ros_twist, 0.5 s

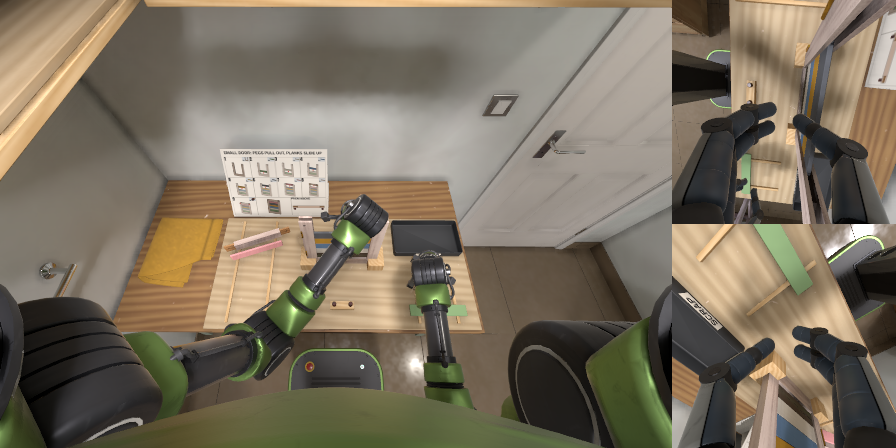R 380 -262 187, 0 0 -100, -86 51 0, 20, tips 0 -19 145, 12 18 147, -12 18 146. L 463 -20 309, -7 21 -97, 100 0 -7, 18, tips 0 18 146, 12 -17 146, -12 -17 147. Base. Head 0 60. Camera 98 -2 1042, 49 0 -87, 0 -100 0

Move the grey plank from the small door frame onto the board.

right_twist: {linear: {x: 0.000, y: 0.000, z: 0.000}, angular: {x: 0.00, y: 0.00, z: 0.00}}
right_gripper: {position: 0.020}
right_thumb: {thumb_x: 0.000, thumb_y: 0.000, thumb_z: 0.000}
right_index: {index_x: 0.000, index_y: 0.000, index_z: 0.000}
right_middle: {middle_x: 0.000, middle_y: 0.000, middle_z: 0.000}
left_twist: {linear: {x: 0.041, y: -0.004, z: -0.044}, angular: {x: 0.01, y: 0.00, z: 0.00}}
left_gripper: {position: 0.018}
left_thumb: {thumb_x: 0.000, thumb_y: 0.000, thumb_z: 0.000}
left_index: {index_x: 0.000, index_y: 0.000, index_z: 0.000}
left_middle: {middle_x: 0.000, middle_y: 0.000, middle_z: 0.000}
cmd_vel: {linear: {x: 0.000, y: 0.000}, angular: {z: 0.000}}
head: {pan: 0.00, tilt: 0.00}
